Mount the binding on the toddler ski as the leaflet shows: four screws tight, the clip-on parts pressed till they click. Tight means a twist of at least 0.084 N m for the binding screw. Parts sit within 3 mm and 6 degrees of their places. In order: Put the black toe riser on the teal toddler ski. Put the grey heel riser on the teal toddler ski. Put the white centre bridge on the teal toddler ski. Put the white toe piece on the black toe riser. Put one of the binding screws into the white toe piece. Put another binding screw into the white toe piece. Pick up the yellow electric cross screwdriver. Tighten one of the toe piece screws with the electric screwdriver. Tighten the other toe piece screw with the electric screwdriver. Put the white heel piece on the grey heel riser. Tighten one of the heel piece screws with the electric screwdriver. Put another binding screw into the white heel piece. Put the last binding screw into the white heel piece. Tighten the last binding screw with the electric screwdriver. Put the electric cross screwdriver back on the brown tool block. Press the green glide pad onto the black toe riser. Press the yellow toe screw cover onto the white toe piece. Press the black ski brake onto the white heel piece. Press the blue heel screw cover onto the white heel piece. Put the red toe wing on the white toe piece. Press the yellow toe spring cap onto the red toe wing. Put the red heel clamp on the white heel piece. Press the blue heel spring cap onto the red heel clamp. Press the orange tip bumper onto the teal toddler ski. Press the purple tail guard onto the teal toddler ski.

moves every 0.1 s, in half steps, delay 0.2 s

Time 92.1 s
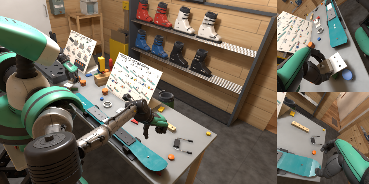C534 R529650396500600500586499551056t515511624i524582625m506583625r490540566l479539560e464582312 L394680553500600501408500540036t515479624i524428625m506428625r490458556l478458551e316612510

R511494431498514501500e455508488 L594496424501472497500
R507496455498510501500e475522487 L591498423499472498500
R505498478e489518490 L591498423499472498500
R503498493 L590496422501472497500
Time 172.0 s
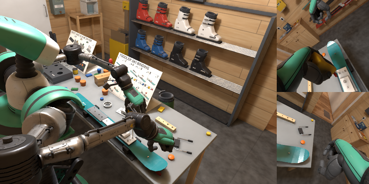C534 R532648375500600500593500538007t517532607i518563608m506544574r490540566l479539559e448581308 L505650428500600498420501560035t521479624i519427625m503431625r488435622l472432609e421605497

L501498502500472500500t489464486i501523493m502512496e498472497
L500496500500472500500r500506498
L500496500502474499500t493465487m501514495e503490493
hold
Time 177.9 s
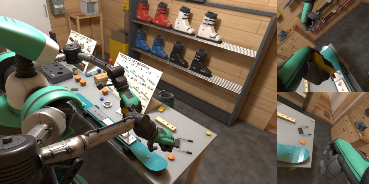C534 R531648375500600500593500538007t517532607i518563608m506544574r490540566l479539559e448581308 L499649422501600497430502571036t516479624i521428625m505429625r488436621l472432609e421604497

L501514502
hold
L500514500500502500500
L500516500
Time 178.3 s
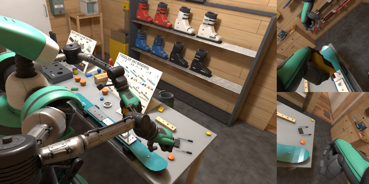C534 R531648375500600500593500538007t517532607i518563608m506544574r490540566l479539559e448581308 L499649422501600497430502571036t515479624i521428625m504429625r487437621l472432609e421604497

hold
hold
hold
hold
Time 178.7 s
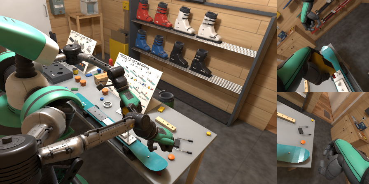C534 R531647375500600500593500538007t517532607i518563608m506544574r490540566l479539559e448581308 L499649422501600497430502572036t515479624i521428625m504429625r487437621l472432609e421604497

L499514503
hold
L501514502
L500516500501502502500
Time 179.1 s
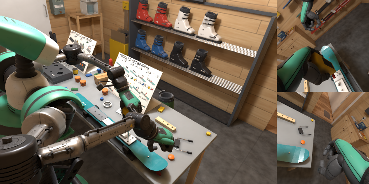C534 R531648374500600500593500538007t517532607i518563608m506544574r490540566l479539559e448581308 L499650422501600497430502572036t515479624i521428625m504429625r487437621l472432609e421604497

hold
hold
Lt496464487i501523493m501510497r500498500
L498514497500504500500t484464487i502525493m501506499
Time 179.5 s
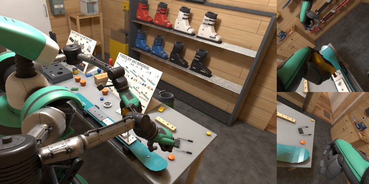C534 R531648375500600500593500538007t517532607i518563608m506544574r490540566l479539559e448581308 L499650422500600498430502572034t525479624i519427625m504432624r487437621l472432609e421605497

Lt482464487r500499500
Lt481464486r500503499
L502498499500500500500
hold
Lt481464486i503525492r500499500
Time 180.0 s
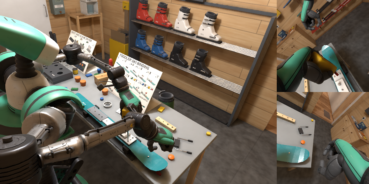C534 R531648375500600500593500538007t517532607i518563608m506544574r490540566l479539559e448581308 L499650422501600497429502571033t528478624i518427625m504433624r487436621l472432609e421604497

hold
hold
L499500498499492498500r500501500
L499500498499478498500
L499500498500470500500
